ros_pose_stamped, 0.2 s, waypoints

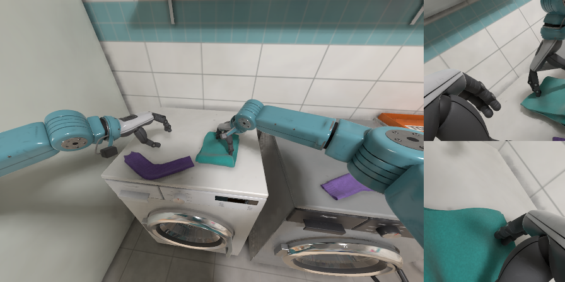R 644 27 29, 1 0 -100, 84 54 1, 96, tips 16 -8 123, 21 106 124, 4 106 125. L 537 234 132, 36 -34 -87, -82 33 -47, 46, tips 15 -16 124, 21 -77 125, 4 -78 125. Base. Head 9 40. Camera 191 13 429, 76 11 -65, 15 -99 0
right_pose: {position: {x: 0.6441, y: 0.0268, z: 0.0290}, orientation: {x: 0.479, y: 0.878, z: 0.003, w: 0.001}}
right_gripper: {position: 0.0960}
right_thumb: {thumb_x: 0.0162, thumb_y: -0.0075, thumb_z: 0.1227}
right_index: {index_x: 0.0212, index_y: 0.1059, index_z: 0.1241}
right_middle: {middle_x: 0.0041, middle_y: 0.1064, middle_z: 0.1252}
left_pose: {position: {x: 0.5374, y: 0.2341, z: 0.1322}, orientation: {x: -0.521, y: 0.814, z: -0.249, w: 0.061}}
left_gripper: {position: 0.0463}
left_thumb: {thumb_x: 0.0154, thumb_y: -0.0162, thumb_z: 0.1239}
left_index: {index_x: 0.0209, index_y: -0.0774, index_z: 0.1253}
left_middle: {middle_x: 0.0042, middle_y: -0.0775, middle_z: 0.1251}
base: {forward: 0.0000, left: 0.0000, turn_left: 0.000}
head: {pan: 0.149, tilt: 0.701}

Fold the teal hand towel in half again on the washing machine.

right_pose: {position: {x: 0.6436, y: 0.0236, z: 0.0270}, orientation: {x: 0.472, y: 0.882, z: 0.000, w: 0.004}}
right_thumb: {thumb_x: 0.0152, thumb_y: -0.0075, thumb_z: 0.1227}
right_index: {index_x: 0.0211, index_y: 0.1057, index_z: 0.1243}
right_middle: {middle_x: 0.0044, middle_y: 0.1066, middle_z: 0.1255}
left_pose: {position: {x: 0.5375, y: 0.2342, z: 0.1321}, orientation: {x: -0.521, y: 0.814, z: -0.249, w: 0.061}}
left_gripper: {position: 0.0462}
left_thumb: {thumb_x: 0.0154, thumb_y: -0.0161, thumb_z: 0.1239}
left_index: {index_x: 0.0209, index_y: -0.0772, index_z: 0.1252}
left_middle: {middle_x: 0.0043, middle_y: -0.0773, middle_z: 0.1250}
base: {forward: 0.0001, left: -0.0001, turn_left: 0.000}
head: {pan: 0.148, tilt: 0.701}
